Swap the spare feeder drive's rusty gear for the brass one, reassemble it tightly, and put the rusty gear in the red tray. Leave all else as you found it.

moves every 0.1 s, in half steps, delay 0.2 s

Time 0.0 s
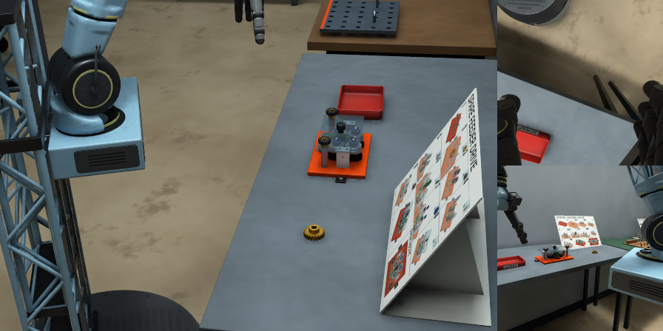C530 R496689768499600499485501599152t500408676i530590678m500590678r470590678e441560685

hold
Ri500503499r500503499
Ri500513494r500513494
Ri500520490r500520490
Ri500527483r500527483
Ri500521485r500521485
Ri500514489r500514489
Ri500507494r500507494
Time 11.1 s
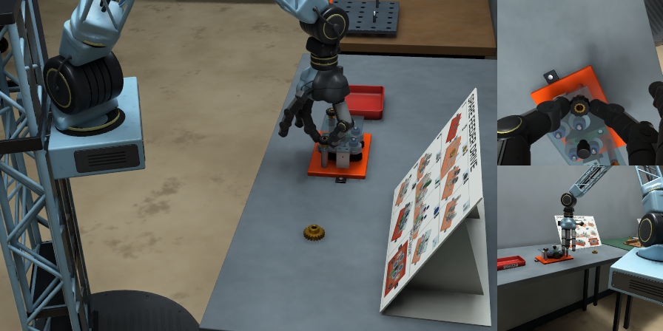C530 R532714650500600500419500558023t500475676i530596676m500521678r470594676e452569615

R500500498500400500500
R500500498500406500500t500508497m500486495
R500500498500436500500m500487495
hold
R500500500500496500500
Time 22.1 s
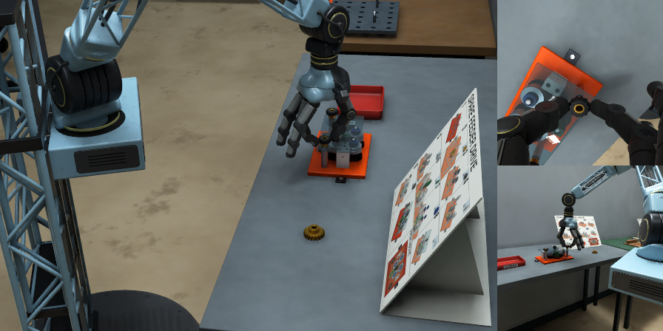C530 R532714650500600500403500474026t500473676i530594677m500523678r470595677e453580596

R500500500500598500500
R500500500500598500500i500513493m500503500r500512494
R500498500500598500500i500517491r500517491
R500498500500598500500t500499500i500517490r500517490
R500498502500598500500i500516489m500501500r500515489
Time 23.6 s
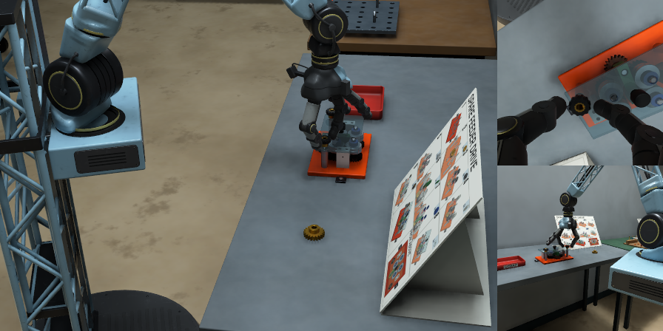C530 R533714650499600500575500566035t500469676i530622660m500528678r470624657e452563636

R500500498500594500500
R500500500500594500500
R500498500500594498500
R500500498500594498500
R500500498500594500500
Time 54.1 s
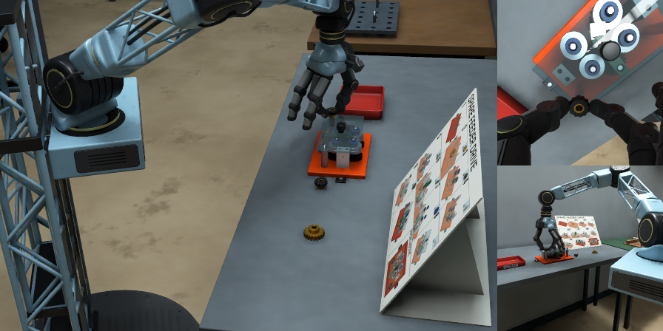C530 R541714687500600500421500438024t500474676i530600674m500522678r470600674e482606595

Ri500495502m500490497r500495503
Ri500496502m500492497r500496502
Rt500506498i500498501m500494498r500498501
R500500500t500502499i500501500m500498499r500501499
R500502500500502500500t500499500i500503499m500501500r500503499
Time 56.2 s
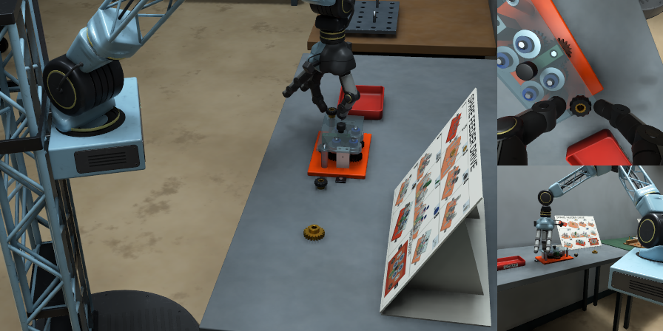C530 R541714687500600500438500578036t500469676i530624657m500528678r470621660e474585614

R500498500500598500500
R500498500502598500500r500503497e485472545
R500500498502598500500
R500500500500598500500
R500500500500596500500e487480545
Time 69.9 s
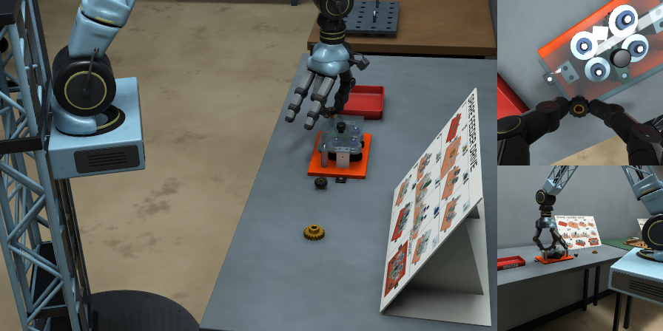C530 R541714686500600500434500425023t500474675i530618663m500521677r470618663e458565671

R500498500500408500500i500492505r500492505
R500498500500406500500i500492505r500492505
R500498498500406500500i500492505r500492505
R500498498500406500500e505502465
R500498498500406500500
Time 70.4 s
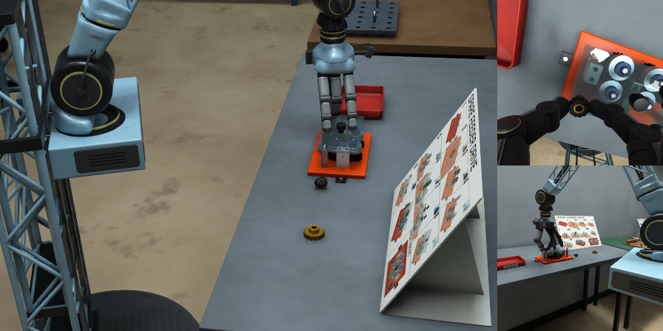C530 R541714687499600500515500401022t500475675i530605671m500521677r470605671e460566664

R500498498500404500500
R500498498500404500500
R500498498500404500500e508504460
R500498498500404500500
R500498498500404500500
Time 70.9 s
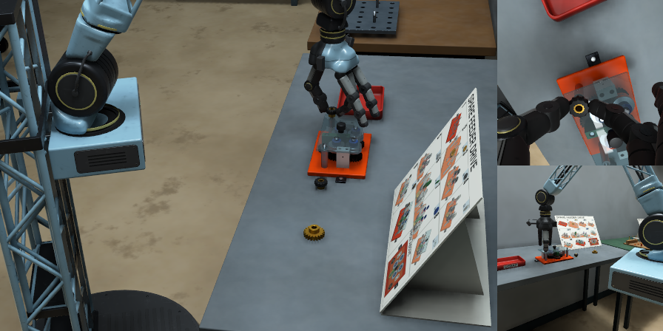C530 R541714687500600499586500449022t500475675i530600675m500520677r470600675e462567655

R500498498500404500500
R500498498500404500500
R500498498500402500500e511512456
R500498498500402500500
R501498496500404500500
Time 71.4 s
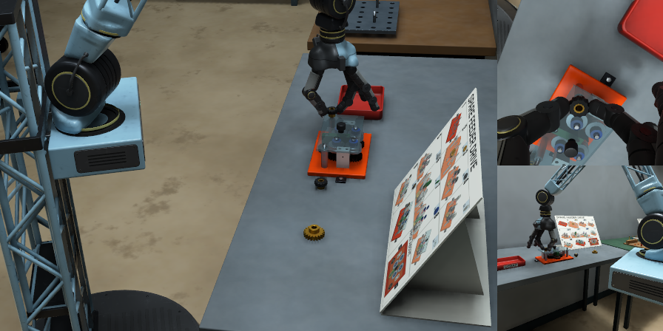C530 R541714687500600500593500536022t500475675i530600675m500521677r470600675e464568646

R502498498498404500500
R502498498498404500500e513520453
R502498498500404500500
R502498498500406500500
R502498498500412500500
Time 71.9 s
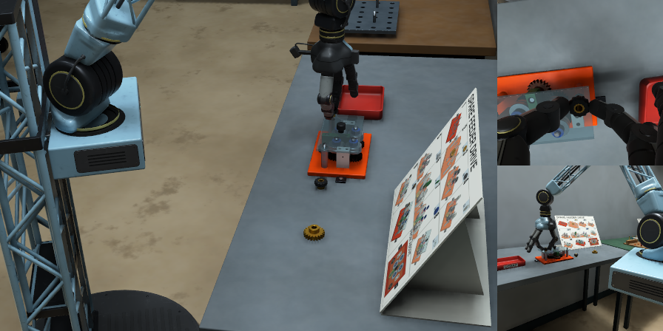C530 R541714687500600499537501593022t500475675i530600675m500521677r470600675e467573634

R502498498500416500500e518530447
R502498498500414500500e521538438
R502498498500408500500
R502498500500404500500
R502498500500404500500e519540451
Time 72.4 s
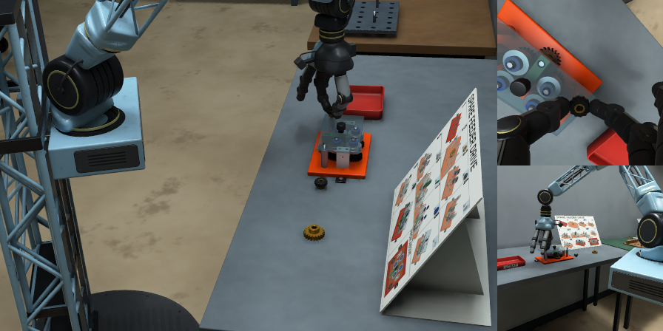C530 R541714687500600500448500586022t500475675i530600675m500521677r470600675e472580620

R502498500500404500500
R500498500500406498500
R500498500500408498500e517542455
R500498500500408500500
R502498500500408500500
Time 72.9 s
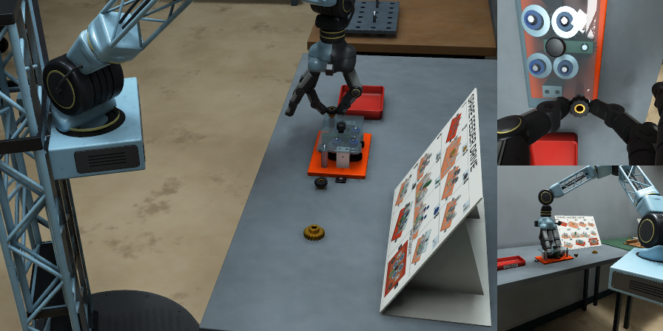C530 R541714687499600500402499522022t500476675i530600675m500521678r470600675e476590607

R500498500498408498500e517546465
R500498500498410500500
R500498500500428500500
R500498500500464500500
R498498500500490500500
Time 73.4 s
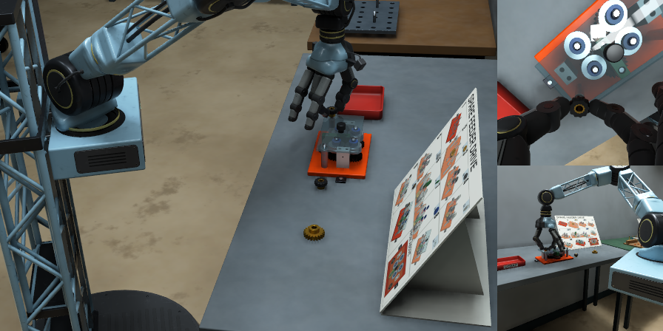C530 R541714687500600499425499434022t500475675i530600675m500521677r470600675e481603597

hold
hold
hold
Rt500511496m500483494
R500498500500502500500t500504499m500494498
R500498500500506500500t500499500m500501500
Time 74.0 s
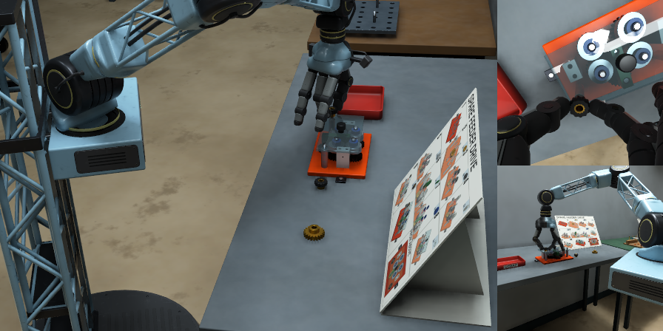C530 R541714687500600500437499422022t500475675i530600675m500521677r470600675e482605595

R500498500500514500500
R498500500500536500500t500499500
R498500500500558500500t500499500m500501500e488472516
R498498500500576500500t500497500m500502500
R500500500500586500500t500496500m500504500
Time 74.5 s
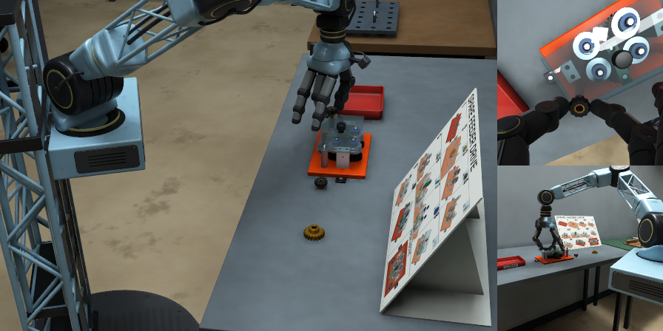C530 R541714687499600500427499432026t500473675i530600675m500523678r470600675e481603597

R500500500500590500500m500502500e483456535
R500498500500592500500t500499500i500511493m500503500r500511493
R500498500500594500500i500515491r500518488
R500498502500594498500i500515490m500502500r500519487e480458543
R500500502500594498500i500513491r500514490
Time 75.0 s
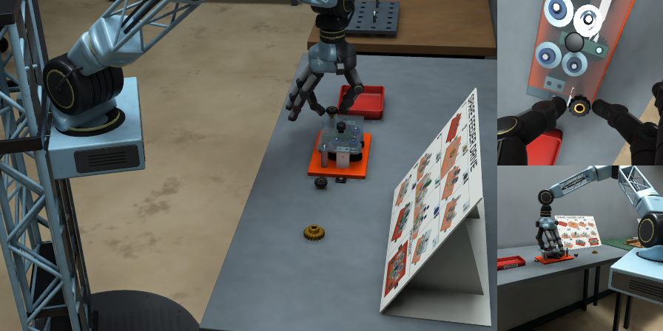C530 R541714687499600500400499495033t500470676i530600675m500526678r470600675e477592606

R500500498502594500500i500509492r500508493
R500498500502594500500i500510491r500504496
R500498500500596500500t500499500i500508493r500503497
R502498502500598500500i500503497e485470547
R502498502500598500500i500505496
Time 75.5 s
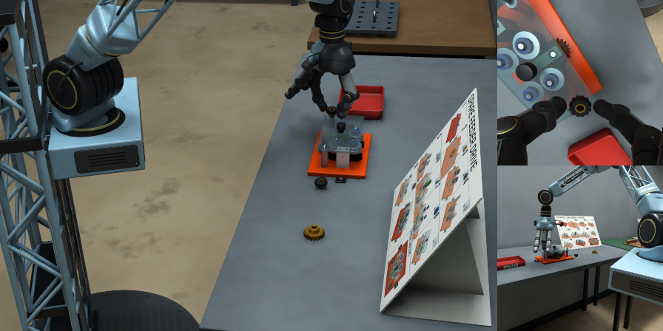C530 R541714687500600500440500580035t500470676i530619662m500528678r470620661e472581618

R500500500500598500500
R500500500500598500500r500505496
R500498500502598500500
R500498498502598500500i500503497r500503497e486482539
R500498498500598500500
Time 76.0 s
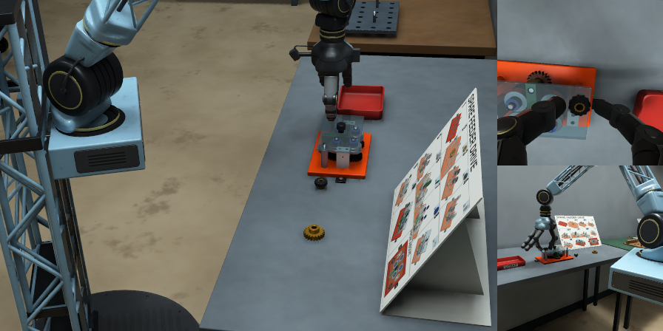C530 R541714687500600499527501596036t500469676i530622659m500528678r470622659e468573632

R500500500500598500500
R500500500500596500500
R500500498500594500500
R500498498500594500500e491490532
R500500500500594500500
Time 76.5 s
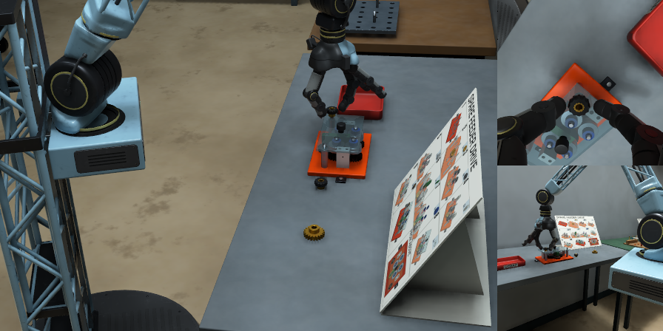C530 R541714687500600500593500537036t500469676i530622659m500528678r470625657e465569644

R500500500500594500500
R500500500500594500500
R498498500500594500500
R498500498500594500500
R500500498500594498500e490496528
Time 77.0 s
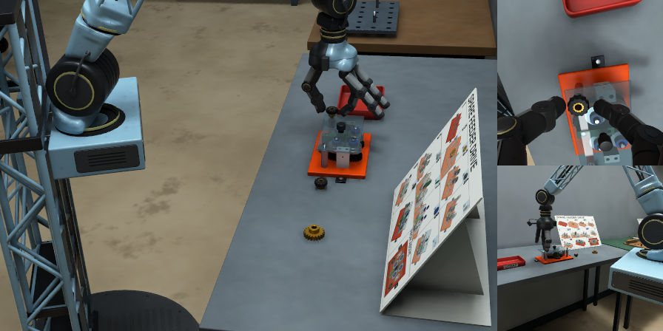C530 R541714687499600500587500451036t500469676i530622659m500528678r470625657e462567653

R500500500500594498500
R498498500500594500500
R498500502500594500500
R500500500500594500500
R500500500500594500500
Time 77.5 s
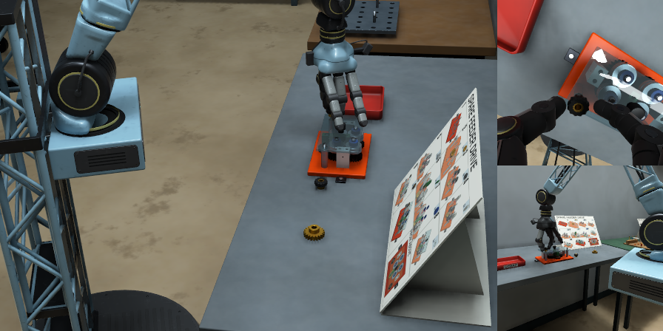C530 R541714686500600500517500402036t500469676i530622659m500528678r470625657e460566662

R500500500500594500500
R498500500500594500500e496498525
R498500500500592500500
R500500500500594500500
R500500500500574500500
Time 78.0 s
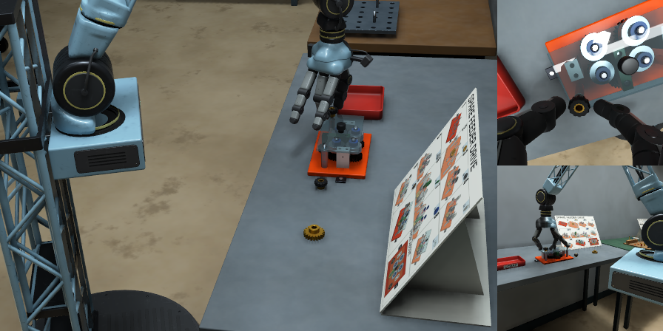C530 R541714687500600500435500424036t500469676i530622659m500528678r470625657e458565670

R500500500500534500500
hold
R500500500498500500500
hold
hold
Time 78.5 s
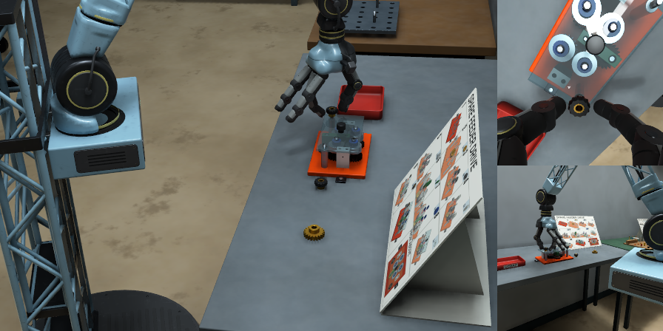C530 R541714686500600500406500466036t500469676i530622659m500528678r470625657e457565674

hold
Rt500503500i500502498m500497500
Rt500504500m500495500
R500500498500498500500t500504500e497502509
Rt500504500i500503497m500496500e496502513
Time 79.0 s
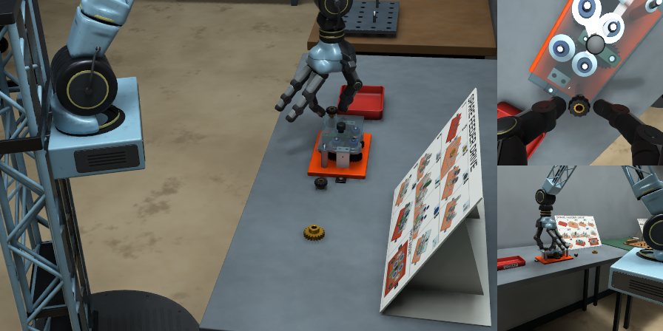C530 R541714687500600499406500466033t500470676i530622660m500527678r470625657e457565675

R500500502500496500500t500501500m500499500
R500498500500488500500t500503499i500503497m500495498r500498502
R500500500500456500500t500508497i500499500m500487495r500493506
R500500500500426500500t500513495i500496503m500480492r500493506
R500498500500410500500i500494505m500481493r500492506
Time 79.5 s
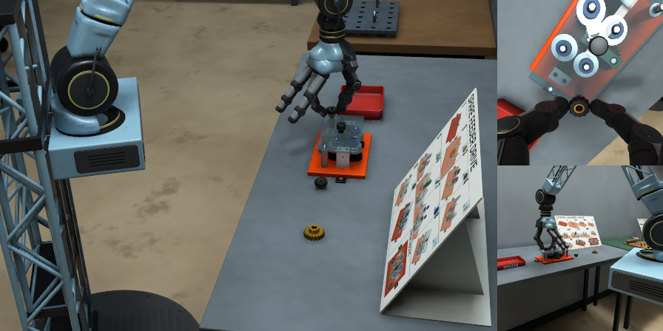C530 R541714686500600499409499458026t500473675i530620661m500522677r470624657e457565676

R500498500500406500500t500513496i500495504m500481493r500492506
R500498500500406500500i500496502r500492506
R500498500500408500500i500497502r500492505
R500498500500408500500i500497502r500492505
R500498500500408500500i500494504r500492505e507500465
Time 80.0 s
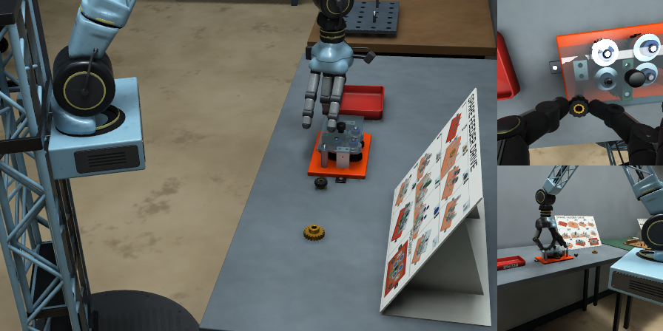C530 R541714686500600499463499407023t500474675i530610669m500521677r470613666e458565670

R500498498500408500500i500496503r500492505
R500498498500408500500i500498501r500492504
R498498498500408500500
R500498498500406502500i500501499r500496502
R500498498500406502500i500498501r500496501
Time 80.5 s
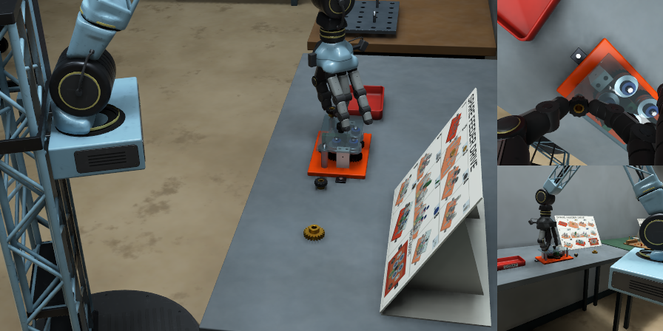C530 R541714687500600499554499416023t500474675i530605672m500521677r470599674e460566662

R500498498500404500500e508506462
R498498498500404500500
R500500498500404500500i500497501
R500500498500404500500
R500498498500404500500i500497501
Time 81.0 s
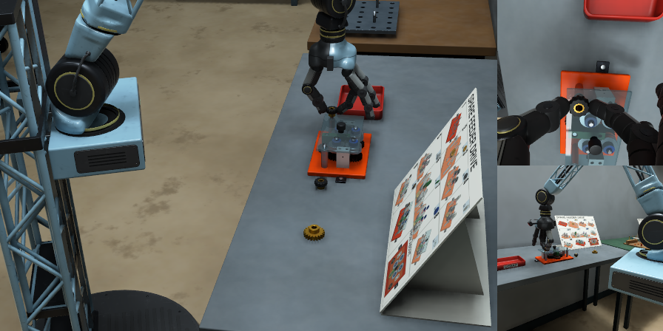C530 R541714687500600500599500489023t500474675i530603673m500521677r470594676e462567653

R500498498500404500500i500496502e512510458
R500498498498404500500i500495502
R501500496500404500500
R502500498500402500500
R502498498500402500500
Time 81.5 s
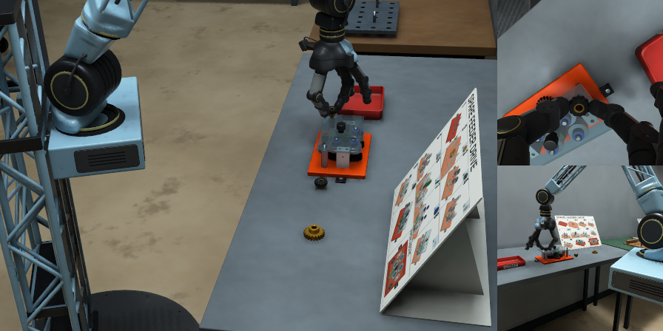C530 R541714687500600500570500571023t500475675i530597675m500521677r470594676e465569643

R502500498498404500500e513520451
R502500498498404500500
R502500498500404500500
R502498498500404500500
R502498498500404500500
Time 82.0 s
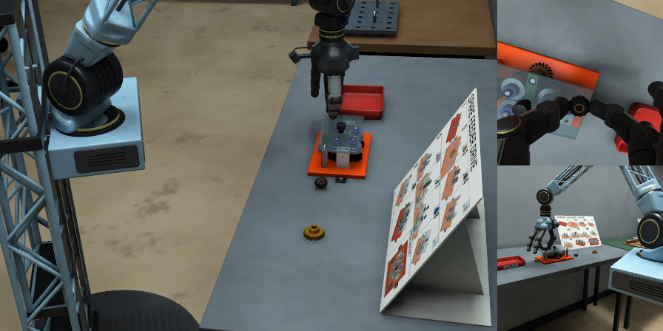C530 R541714687500600500496500600023t500475675i530595676m500521677r470594676e468574631

R502500500500404500500e518532447
R502500498498404500500
R502500498498402500500
R500500500500402500500
R500500500500404500500e520544446
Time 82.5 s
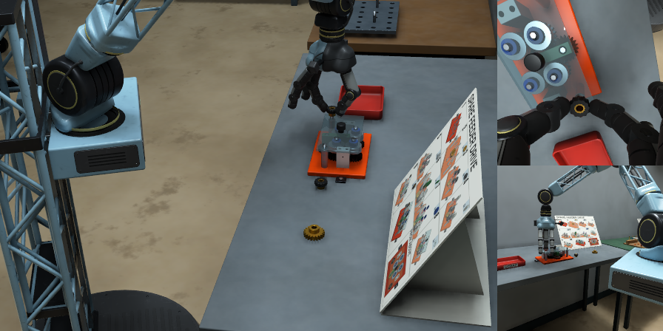C530 R541713687500600500414500551023t500475675i530595676m500521677r470594676e472581618

R500502498500406500500
R502502500500406500500
R500500500500408500500
R500500500500408500500
R500500500500412500500e518548461
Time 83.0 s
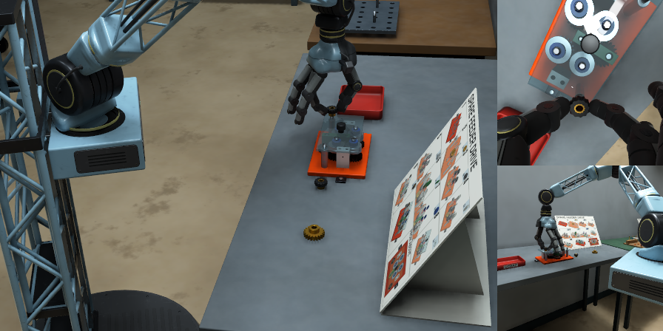C530 R541713687500600500406500465022t500475675i530595676m500521677r470594676e477592605

R500498500500442500500e516540469
R500494500e507524481
R500486500e500508490
R498480500t500510496i500499501m500483494r500500501e495498497
R498484500t500506498i500498501m500490497r500499501
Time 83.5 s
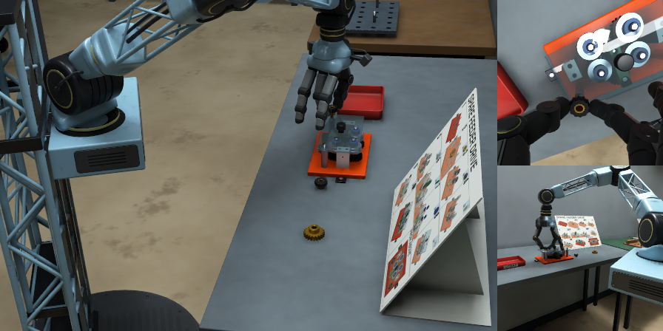C530 R541712687500600500436500423022t500475675i530595676m500521677r470594676e481602597

Rt500504499m500493498r500499501
Ri500499500
hold
R500498500r500501500
R500490500
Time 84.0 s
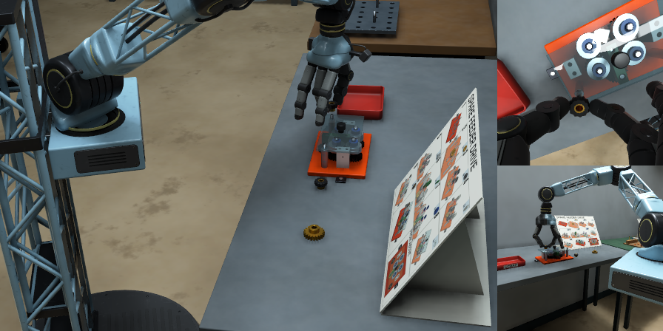C530 R541710687500600500436500424024t500474675i530593677m500522678r470594677e480602596

R500482502
R502490516500506500500
R507506533500516500500
R512526549500540500500t500506498i500501500m500491497
R512540555500564500500t500507497m500489496
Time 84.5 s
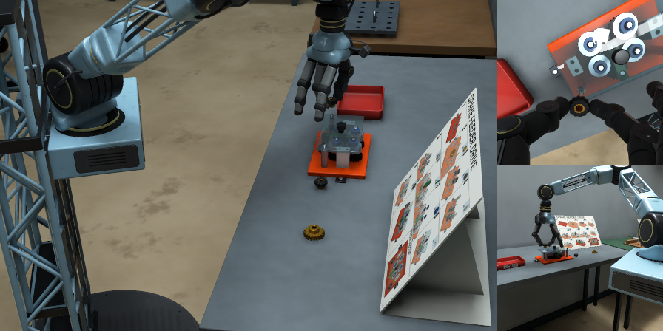C530 R541708689500600500433500426024t500474675i530594676m500522678r470595677e480601597

R510550553500576500500t500509497m500487495e532494566
R509558545500578500500t500510497m500484495e532498562
R508562537500574498500t500511496m500482493e529500556
R506560527500556498500t500513496m500480493
R502554516502532498500
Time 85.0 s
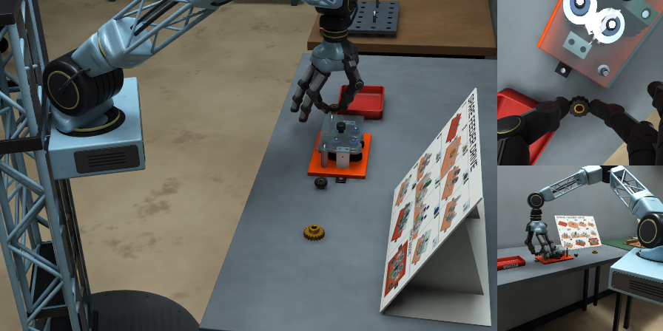C530 R544721702499600499403499478023t500475675i530595676m500521678r470595677e488599613

R501540504502514500500m500480492
R498524500t500513496
R500510500t500511497m500483494
Rt500507498i500499500m500490497r500499500
Rt500509497m500488496
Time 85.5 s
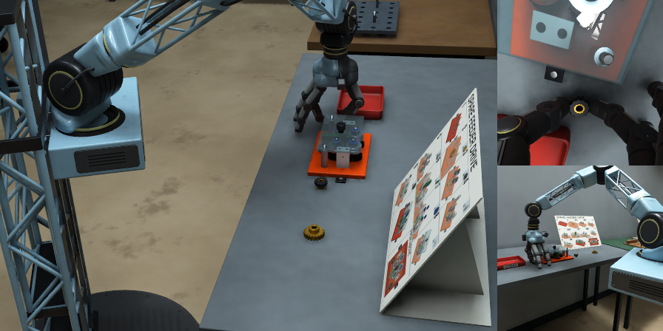C530 R545732705499600500400499500022t500475675i530595676m500521677r470595677e494602620

Rt500510497m500485495
Rt500508497m500488496
Rt500503499m500496499
Rt500499500m500501500
hold
Rt500499500m500501500
Rt500499500
Rt500497500m500503500
R500496500t500493500i500510495m500507500r500510495
